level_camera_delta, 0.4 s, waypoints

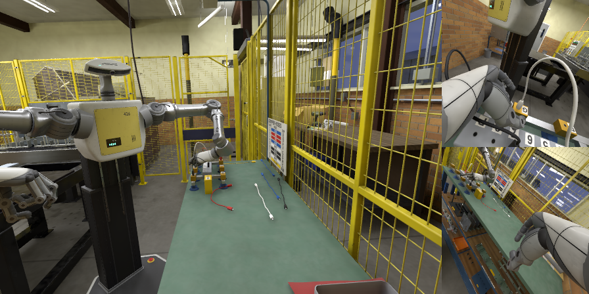R -430 241 468, 25 96 16, 81 -30 50, 12, tips 16 31 122, 18 71 124, 7 47 80, -11 43 72. L -170 394 1329, -43 60 67, 85 3 52, 46, tips 12 -8 133, 16 -93 134, 7 -47 80, -11 -44 71. Base. Camera 1369, -1 22 98, 100 4 0

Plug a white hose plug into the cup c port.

R500500500500500500499t500500500i500500500m500500500r500501499 L566376428503494490501t500500500i500500500m500500500r500501500 B500500500
